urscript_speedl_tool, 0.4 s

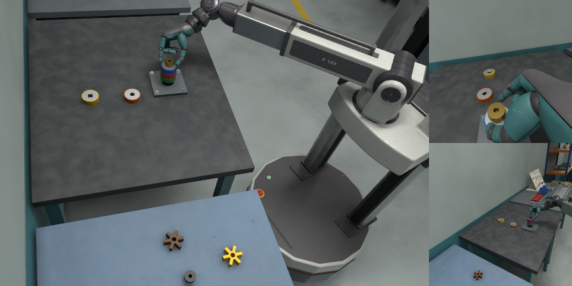R -15 907 1037, -7 71 -70, -100 0 10, 23, tips 15 18 122, 15 76 123, 6 36 86, -8 31 78, -18 32 70. Base. Camera 1015, 12 78 61, 99 -15 0

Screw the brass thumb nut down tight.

speedl(in_tool([-0.003, -0.002, 0.003, -0.02, 0.00, 0.04]), a=5)
rq_move(252)
set_thumb([0.005, 0.046, -0.010])
set_index([0.005, -0.049, -0.007])
set_middle([0.000, -0.001, -0.007])
set_ring([0.000, -0.002, -0.006])
set_little([0.002, 0.000, -0.005])
set_base([0.000, 0.000, 0.000])
